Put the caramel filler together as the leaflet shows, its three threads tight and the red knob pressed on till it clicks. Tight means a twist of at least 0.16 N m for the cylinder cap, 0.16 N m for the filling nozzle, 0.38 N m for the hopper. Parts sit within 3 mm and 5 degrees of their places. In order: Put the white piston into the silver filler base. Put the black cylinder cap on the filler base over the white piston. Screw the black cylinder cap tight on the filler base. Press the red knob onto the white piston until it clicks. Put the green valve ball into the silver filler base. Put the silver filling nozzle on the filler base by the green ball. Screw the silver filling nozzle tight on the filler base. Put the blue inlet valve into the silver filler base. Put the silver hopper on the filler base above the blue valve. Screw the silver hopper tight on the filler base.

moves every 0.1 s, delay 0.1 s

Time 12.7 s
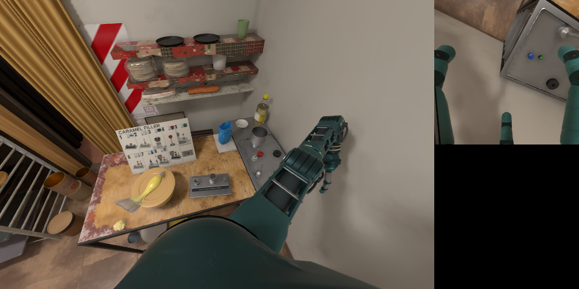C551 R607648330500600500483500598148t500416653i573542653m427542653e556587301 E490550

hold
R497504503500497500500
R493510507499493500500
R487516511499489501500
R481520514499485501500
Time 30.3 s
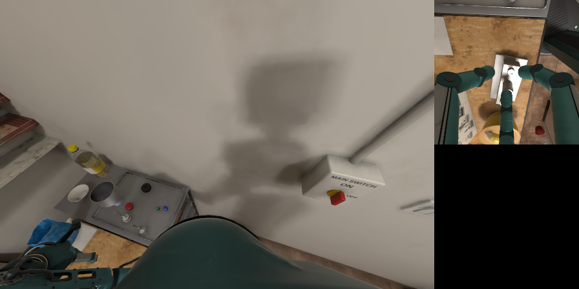C551 R392647251500600500571500429039t500472652i524514652m476514652e450636239 E490550

B500500579
B500500577
B500500574
B500500569
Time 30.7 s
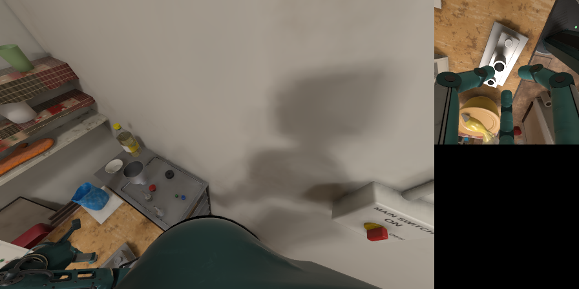C551 R392647251500600500571500429039t500472652i524514652m476514652e450636240 E490550

B500500564
B500500556
B500500548
B500500539
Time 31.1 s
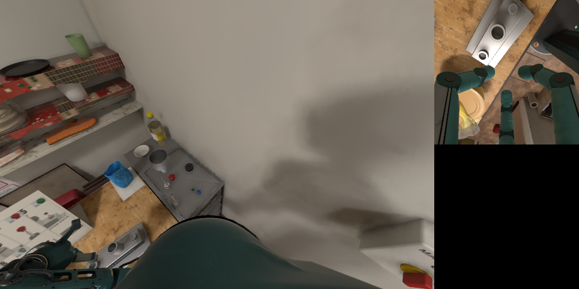C551 R392647251500600500571500429039t500472652i524514652m476514652e451636240 E490550

R500500501 B500500530
B500500519
B500500509
R501499501
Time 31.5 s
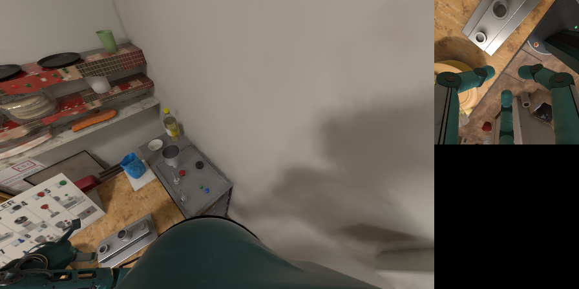C551 R392647251500600500571500429039t500472652i524514652m476514652e451636241 E490550

hold
hold
hold
hold
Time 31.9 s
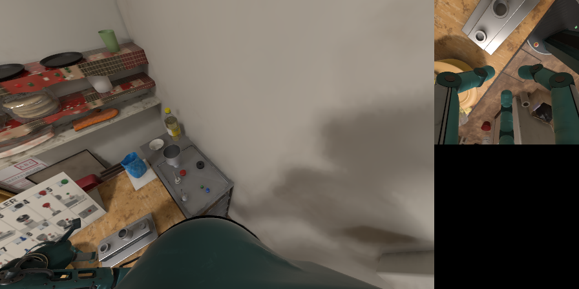C551 R392647251500600500571500429039t500472652i524514652m476514652e451636241 E490550

R506503513500505500500
R512506527500510500500
R517507538500514500500
R520507545500517500500
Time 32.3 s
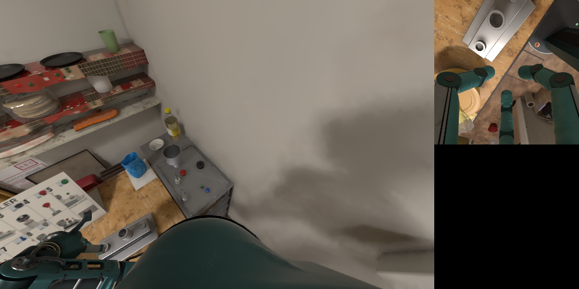C551 R397649261500600500561500421039t500472652i524514652m476514652e454638246 E490550

R521508548500518500500
R521508549500518500500
R521509549501517500500
R523509550501517500500
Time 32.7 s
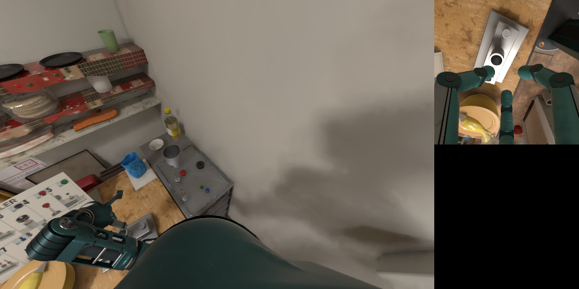C551 R407653285500600500534500406039t500472652i524514652m476514652e459640254 E490550

R525509549501518500500
R525509548501518500500
R525509549500518500500
R525508549500518499500
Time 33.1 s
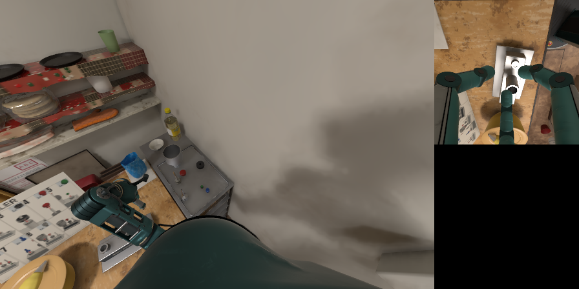C551 R417657304500600499511499401039t500472652i524514652m476514652e464641262 E490550

R523509548501517499500
R521510548501517500500
R521510549501518500500
R522509550501518500500
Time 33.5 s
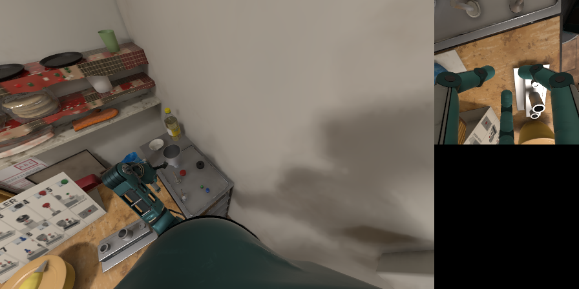C551 R428662329500600499481499402039t500472652i524514652m476514652e466639272 E490550

R523508549501518500500
R524509547501517500500
R522514544501516500500
R518519538501514500500
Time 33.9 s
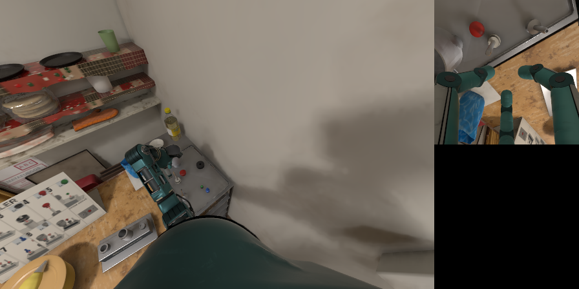C551 R437666346500600499459499409039t500472652i524514652m476514652e467634282 E490550

R510523523501509500500
R503523509
R499515501
hold
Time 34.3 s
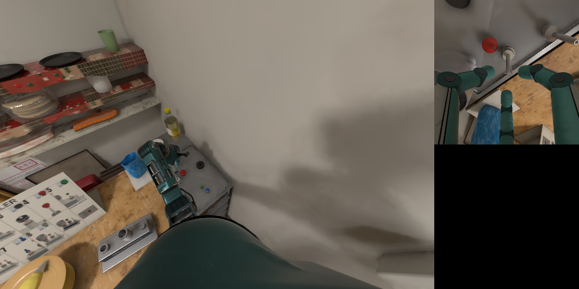C551 R440675353500600499452499412039t500472652i524514652m476514652e468633285 E490550

hold
R500500499
R499503499
R496513498
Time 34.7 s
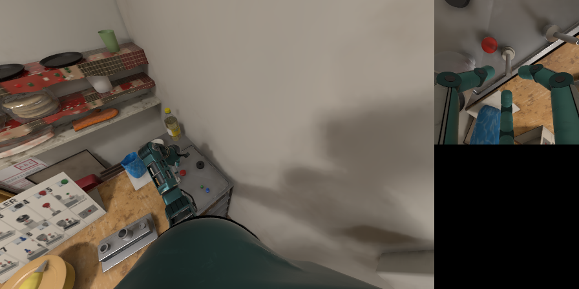C551 R440675353500600500452500412039t500472652i524514652m476514652e468634285 E490550

R493523496
R493527497
R496525498
R499515499
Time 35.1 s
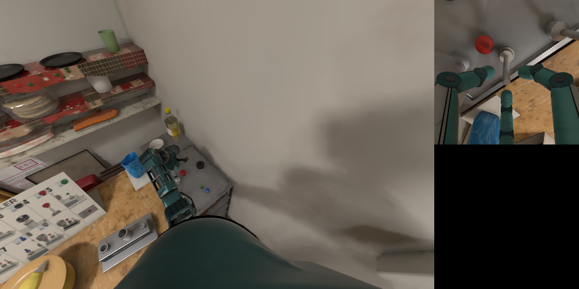C551 R437686351500600500452500412039t500472652i524514652m476514652e468634283 E490550

R501505500
hold
Rt500502500i498499500m502499500
Rt500505500i496498500m504498500
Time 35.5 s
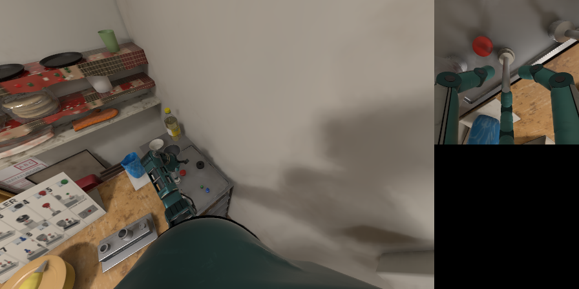C551 R437687351500600500452500412038t500472652i524514652m476514652e468635283 E490550

hold
Rt500505500i496498500m504498500
Rt500504500i496498500m504498500
R500500500t500504500i496498500m504498500
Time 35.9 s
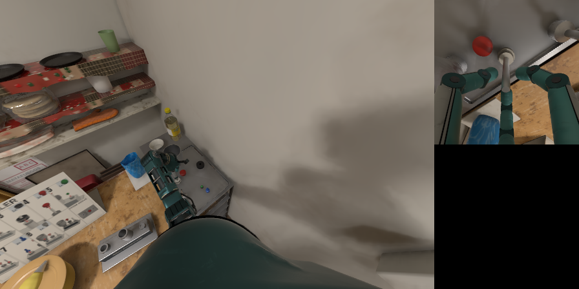C551 R437687351500600500452500412027t500478652i519511652m481511652e468635283 E490550

Rt500504500i496497500m504497500
Rt500504500i496497500m504497500
Rt500504500i496497500m504497500
Rt500504500i495497500m505497500
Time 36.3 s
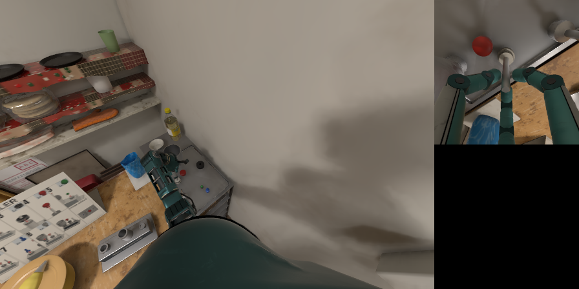C551 R437687351500600500452500412017t500483652i514508653m486508653e468635283 E490550

Rt500504500i495497500m505497500
Rt500505500i495497500m505497500
Rt500499500i499500500m505497500
Rt500501500i497498499m502499499
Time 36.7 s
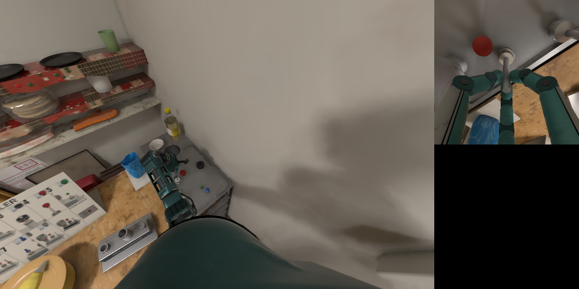C551 R437687351500600500452500412010t500485653i512507654m490506654e468635283 E490550

Rt500507496i490494494m509495494
Rt500514493i483490489m515492490
Ri484491490m514492491
Ri485491491
Rt500511495
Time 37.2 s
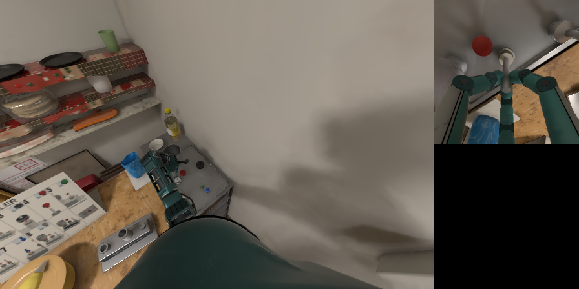C551 R437687351500600500452500412006t500487652i510506653m491505652e468635283 E490550

hold
hold
R500491500
R500482499
R499478497
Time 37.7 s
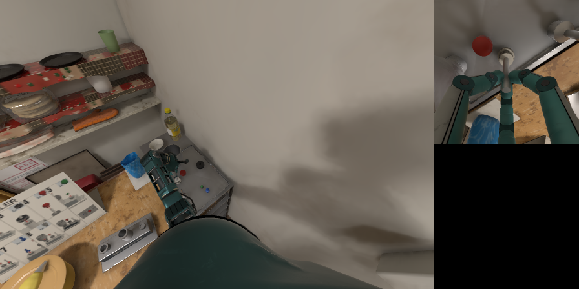C551 R437685351500600500452500412006t500487652i510506653m491505652e468635283 E490550

R498479494500498499500t500512494i485490490
R499487496t500514493i483489489m515491490
Rt500515492i481488487m517490488
Rt500516491i480487486m518489487
